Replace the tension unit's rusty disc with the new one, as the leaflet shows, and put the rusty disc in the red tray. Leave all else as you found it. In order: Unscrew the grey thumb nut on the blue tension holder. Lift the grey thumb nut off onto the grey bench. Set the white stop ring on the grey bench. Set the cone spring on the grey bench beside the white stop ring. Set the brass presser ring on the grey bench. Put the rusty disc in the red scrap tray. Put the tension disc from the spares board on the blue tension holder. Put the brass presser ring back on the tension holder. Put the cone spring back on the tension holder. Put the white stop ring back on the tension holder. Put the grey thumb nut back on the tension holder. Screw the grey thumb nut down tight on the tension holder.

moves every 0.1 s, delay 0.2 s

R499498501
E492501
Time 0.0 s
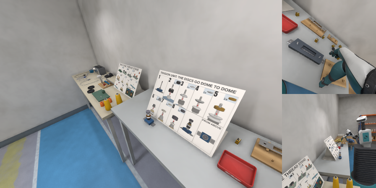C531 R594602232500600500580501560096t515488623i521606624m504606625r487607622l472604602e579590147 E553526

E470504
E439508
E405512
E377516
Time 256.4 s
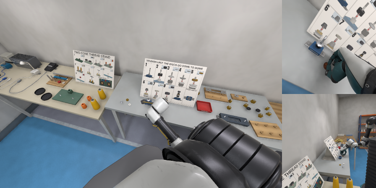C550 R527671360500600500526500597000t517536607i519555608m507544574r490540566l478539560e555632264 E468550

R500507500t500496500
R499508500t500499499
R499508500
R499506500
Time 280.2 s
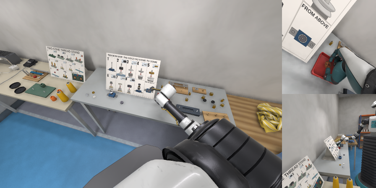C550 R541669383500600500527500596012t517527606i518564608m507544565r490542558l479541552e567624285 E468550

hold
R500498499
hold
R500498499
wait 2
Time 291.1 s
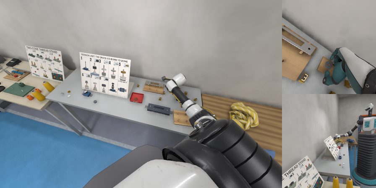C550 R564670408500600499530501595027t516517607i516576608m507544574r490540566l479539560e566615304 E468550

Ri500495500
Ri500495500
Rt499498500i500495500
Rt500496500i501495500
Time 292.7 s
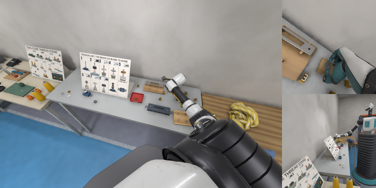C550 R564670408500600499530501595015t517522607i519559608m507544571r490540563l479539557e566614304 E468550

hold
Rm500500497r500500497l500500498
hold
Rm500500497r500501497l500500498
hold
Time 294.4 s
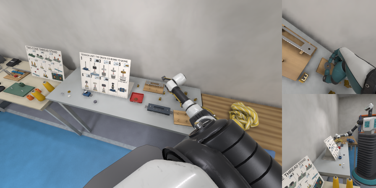C550 R564670407500600499530501595015t517522607i519560609m507545563r490543556l478541551e566614304 E468550

R499495499
hold
R499497499
hold
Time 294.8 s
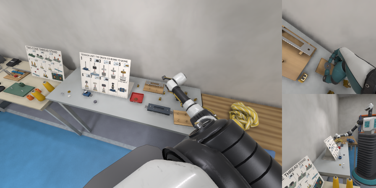C550 R564669407500600499530501595015t517522607i519560609m507545563r490543556l478541551e567614304 E468550

hold
R499496499
R500495499
R500493499
R500493498
R499491499
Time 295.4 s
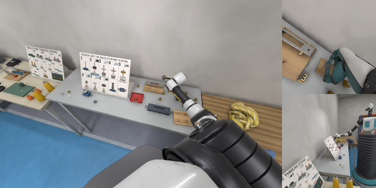C550 R564668407500600499530501595015t517522607i519560609m507545563r490543556l478541551e568614304 E468550

R499490499
R498487499
R497486497500498500500
R494482494500496500500
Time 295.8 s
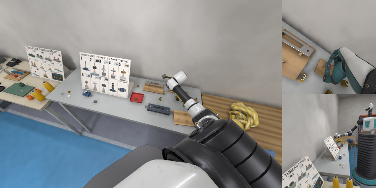C550 R564665407500600499530501596015t517522607i519560609m507545563r490543556l478541551e569613304 E468550

R492480489500494500500
R489479487500493500500
R487481486500492500500
R486485487500491500500
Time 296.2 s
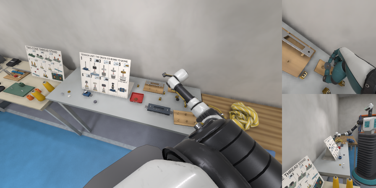C550 R563659405500600500525500597015t517522607i519560609m507545563r490543556l478541551e574610302 E468550

R485488488500490500500
R484490487500489500500
R484490486500488500500
R483491484499487500500
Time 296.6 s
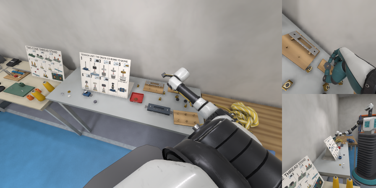C550 R557653401500600500513500599015t517522607i519560609m507545563r490543556l478541551e581606300 E468550

R481491483499486500500
R479492483500485500500
R478492482500485500500
R478493483500484501500
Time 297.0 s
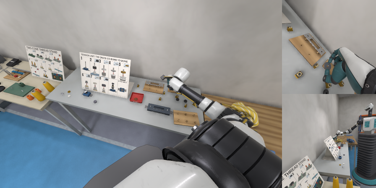C550 R551650395501600500496500600015t517522607i519560609m507545563r490543556l478541551e587602298 E468550

R479494483499484501500
R480495484499484500500
R481495484500484500500
R482495485500484500500
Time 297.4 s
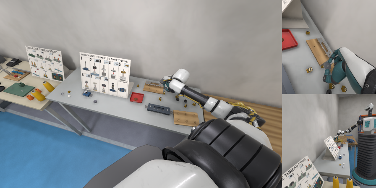C550 R543648388501600500474500597015t517522607i519560609m507545563r490543556l478541551e592596296 E468550

R483496486500484500500
R484496488500485500500
R485497488500485501500
R486497489499486501500
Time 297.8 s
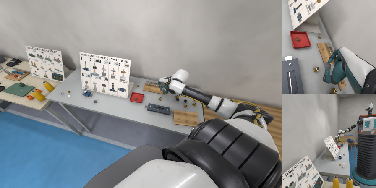C550 R536647383501600500454501589015t517522607i519560609m507545563r490543556l478541551e594592297 E468550

R486498489499486500500
R486497489500486500500
R486498489500485500500
R488498489500486500500t499502499i501493496
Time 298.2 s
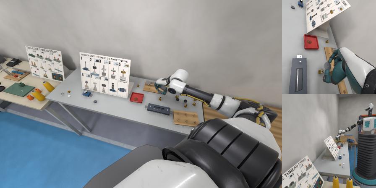C550 R530646379501600500437501578015t517522607i519560609m507545563r490543556l478541551e595589298 E468550

R487498490500486500500
R488497491500487500500
R488498491500487500500
R490498492500488500500
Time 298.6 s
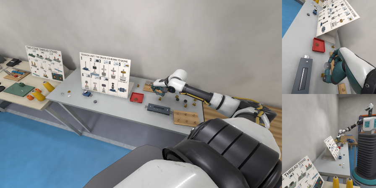C550 R526646375501600500423501564015t517522608i519559609m507545563r490543556l478541551e595589298 E468550

R490498492499488500500
R491498493499488500500
R492498492500489500500
R493498493500490500500
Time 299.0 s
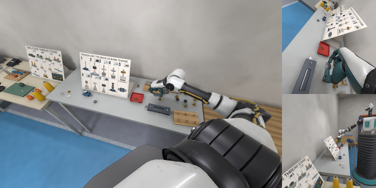C550 R522645372501600500413501550015t517522608i519559609m507545563r490543556l478541551e593592299 E468550

R493498494500490500500
R493499495500490500500
R493499496500491500500
R494499496500492500500
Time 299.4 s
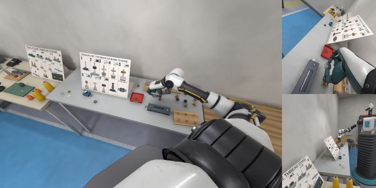C550 R519645369501600500407501536015t517522608i519559609m507545563r490543556l478541551e591594300 E468550

R495499495500492500500
R496499496500493500500
R496498497500494500500
hold
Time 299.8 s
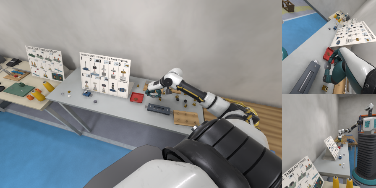C550 R517645368501600500403501525015t517522608i519559609m507545563r490543556l478541551e589597300 E468550

hold
hold
B501501500
B505505500
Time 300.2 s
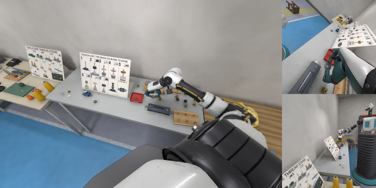C550 R516645367501600500402500520015t517522608i519559609m507545563r490543556l478541551e588598301 E468550

B511512500
B516518500
B522524500
B527530500
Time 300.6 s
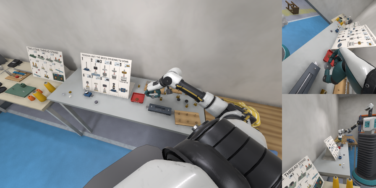C550 R515645367500600501402500520015t517522608i519559609m507545563r490543556l478541551e587598301 E468550

B532535500
B536539500
B540543500
B543547500
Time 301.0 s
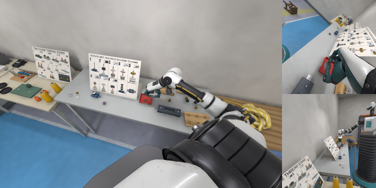C550 R515645367500600501402500520015t517522608i519559609m507545563r490543556l478541551e589599300 E468550

B546550499
B547551499
B548553500
B549554500
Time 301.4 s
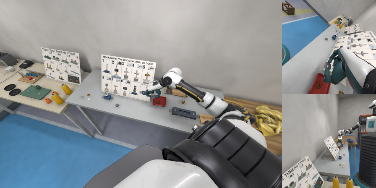C550 R516645367501600500402500520015t517522608i519559609m507545563r490543556l478541551e591599300 E468550

B549554500
B548552500
B547551500
Rt498503498 B545548500
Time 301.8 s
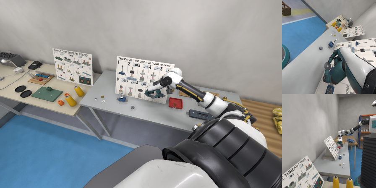C550 R516645367501600500402501520015t517522608i519559609m507545563r490543556l478541551e591598300 E468550

B542546500
B538541500
B534538500
B530533500
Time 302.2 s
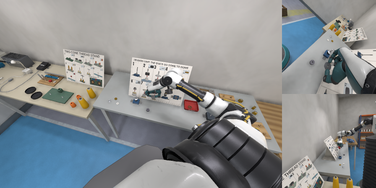C550 R517645367501600500402501520015t517522608i519559609m507545563r490543556l478541551e591598300 E468550

B525528500
B520521500
B515516500
B509510499
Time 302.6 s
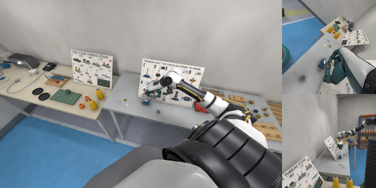C550 R517645367501600500402501520015t516522608i519559609m507545563r490543556l478541551e591598300 E468550

hold
hold
hold
hold
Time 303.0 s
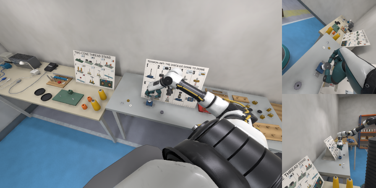C550 R517645367501600500402501520015t516522608i519559609m507545563r490543556l478541551e589598300 E468550

hold
hold
R496499502
R495500505499500500500
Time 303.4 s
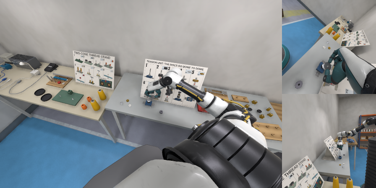C550 R516645367500600500402500520015t516522608i519559609m507545563r490543556l478541551e587598301 E468550

R493500507
R491500508498500499500
R491500508
R491500508498500499500
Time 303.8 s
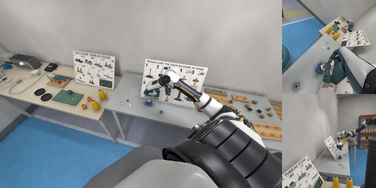C550 R514646369500600499402501520015t516522608i519559609m507545563r490543556l478541551e584602301 E468550

R492500507
R492500505499500499500
R495499502
hold
